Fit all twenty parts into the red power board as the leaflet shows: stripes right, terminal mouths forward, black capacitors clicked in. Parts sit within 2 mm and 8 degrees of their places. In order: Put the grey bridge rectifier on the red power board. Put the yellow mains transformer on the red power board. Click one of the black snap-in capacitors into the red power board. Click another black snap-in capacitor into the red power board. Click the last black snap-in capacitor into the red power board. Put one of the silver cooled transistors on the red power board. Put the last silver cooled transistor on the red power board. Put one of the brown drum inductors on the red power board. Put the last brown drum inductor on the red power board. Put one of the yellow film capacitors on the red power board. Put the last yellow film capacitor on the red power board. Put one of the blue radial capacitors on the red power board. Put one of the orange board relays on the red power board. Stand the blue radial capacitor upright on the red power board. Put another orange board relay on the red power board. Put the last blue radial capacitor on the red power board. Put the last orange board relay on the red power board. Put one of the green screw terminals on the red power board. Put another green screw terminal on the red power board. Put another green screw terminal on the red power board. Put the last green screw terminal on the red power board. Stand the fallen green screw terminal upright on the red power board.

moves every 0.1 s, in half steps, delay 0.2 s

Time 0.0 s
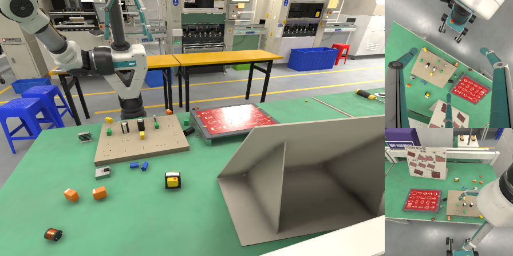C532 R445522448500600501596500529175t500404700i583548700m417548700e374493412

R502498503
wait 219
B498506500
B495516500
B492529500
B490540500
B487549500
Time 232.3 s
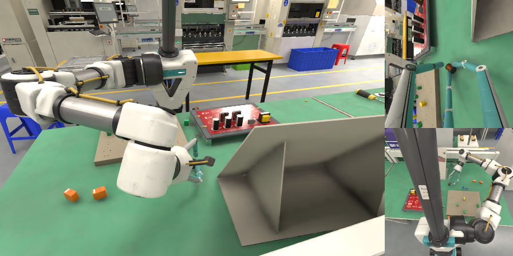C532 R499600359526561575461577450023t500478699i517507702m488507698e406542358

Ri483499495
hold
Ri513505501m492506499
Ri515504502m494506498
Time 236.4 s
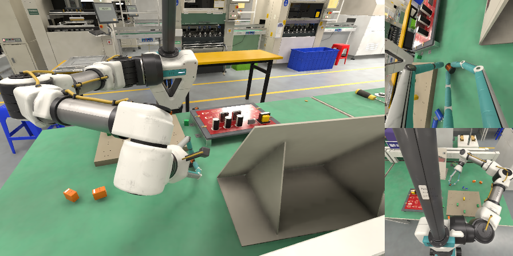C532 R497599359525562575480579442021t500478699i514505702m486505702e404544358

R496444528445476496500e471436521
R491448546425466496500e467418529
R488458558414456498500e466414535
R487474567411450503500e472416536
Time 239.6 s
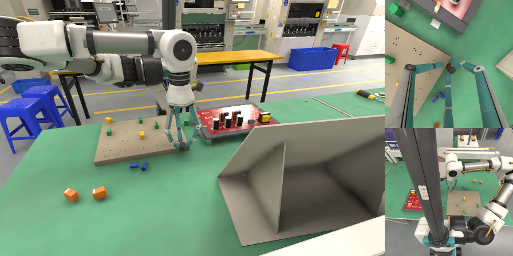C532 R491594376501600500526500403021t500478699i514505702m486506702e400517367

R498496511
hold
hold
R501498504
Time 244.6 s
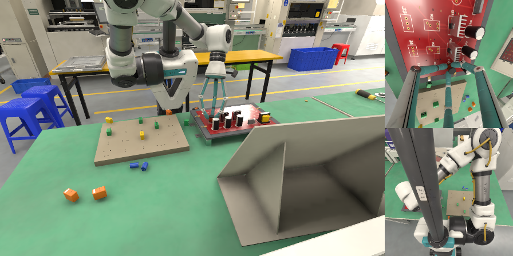C532 R518590415492592462480462410014t500489700i513506702m486506702e458487391

hold
hold
hold
hold
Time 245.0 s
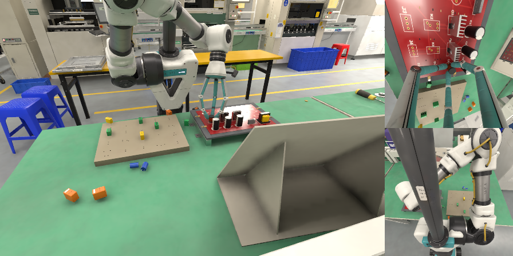C532 R518590415492592463480462410014t500489700i513505702m486506702e458487391

R500498503
R500496503
R500494503500498500500
R499494506500494500500
hold
R501500504
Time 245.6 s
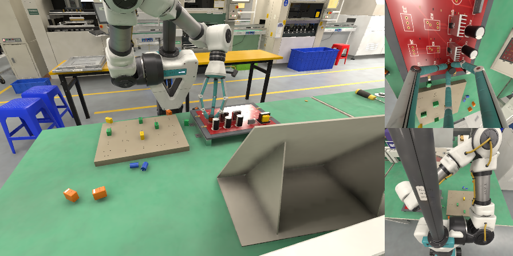C532 R518589415492592463480462410014t500489700i513505702m486506702e457486391

R502504503
R502506503
R501506502
R501506502
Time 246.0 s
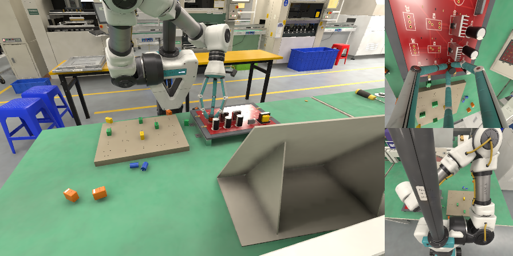C532 R518590415493592463482462409014t500489700i513505702m486506702e457487390

R501506502
R501506502
hold
hold
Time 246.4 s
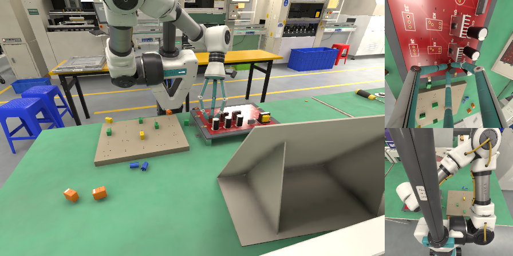C532 R518591415493592463482462409014t500489700i513505702m486506702e458487390

hold
Rt500496500i510506500m494504500
Ri509505499m490506500
Ri509505499m490506500
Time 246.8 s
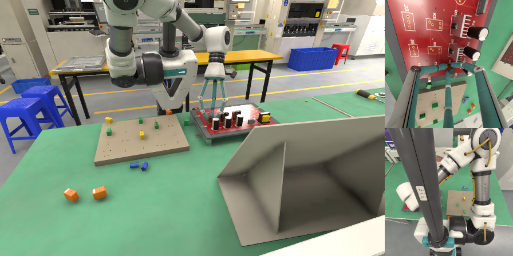C532 R518591415493592463482462409014t500489700i513505702m486506702e458487390

Ri507503500m495502500
R501498504i500501500m502500499
Ri497500499m504499498
hold
Ri497499499
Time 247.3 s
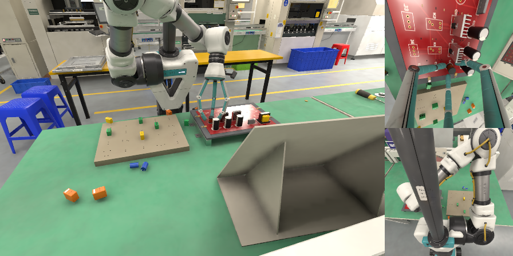C532 R518591415493592463482462409032t500485700i524512701m477511702e458487390

hold
hold
R501482502t500492500i501501499m499501499
R501462502500498500500t500488500i504503499m496503499
R498436494500490507500t500490500
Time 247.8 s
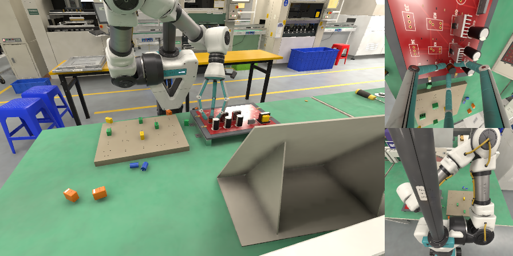C532 R518591415493592463482462409027t500485700i520511700m481510700e458487390

R494422485500478517500m497502500e473504483
R484426465501460529500e475522466
R477440445502444540500
R470458432504434549500
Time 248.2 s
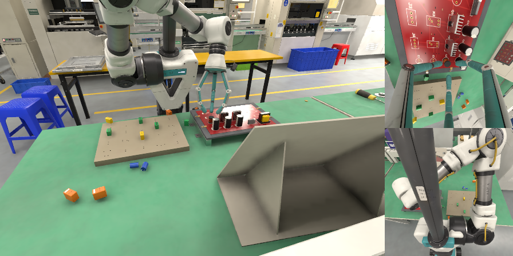C532 R517582413491592462491461408041t500473700i524513699m477513699e455486390

R468470426506428555500
R468480426508426558500
R470488428512424561500e490520480
R471492430515424561500e488500497
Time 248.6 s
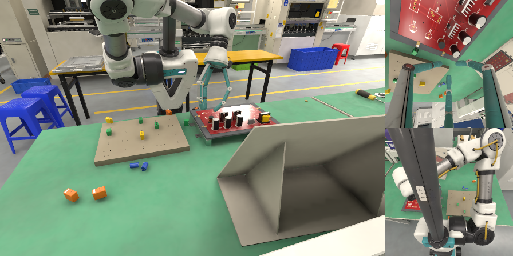C532 R512575402482590460534467412041t500473700i524514699m477513699e451492383

R472494434516424563500e488484511
R472496434519426563500e492494503
R473498433523426565500e497496502
R473500433526428566500e497496502
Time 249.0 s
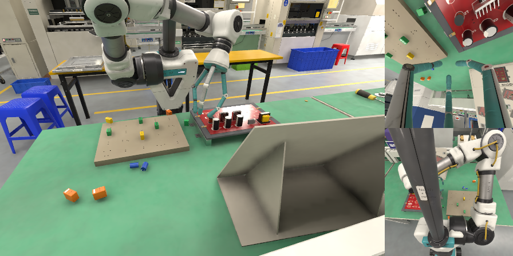C532 R507573390470585456574492434041t500473700i524514699m477513699e450493381

R472500434528430566500e500492507
R472500434530432565500e501488512
R471502430533434565500e501488512
R470502428536436566500e501496504
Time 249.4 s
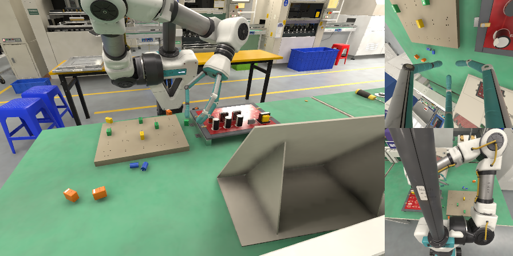C532 R502573379458578453590530469041t500473700i524514699m477513699e449492382

R468502426536438566500e503500500
R468502426535444561500e500502497
R468504429533450555500e500500500
R470504435529460546500e501496504
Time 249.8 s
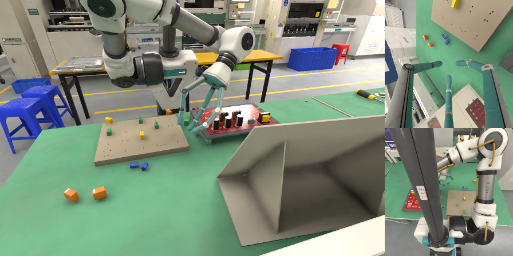C532 R496573366448570451577563508041t500473700i524514699m477513699e450490383

R475504442523468538500e498502497
R479506454517476527500e495510489
R485506466513484521500
R490506480
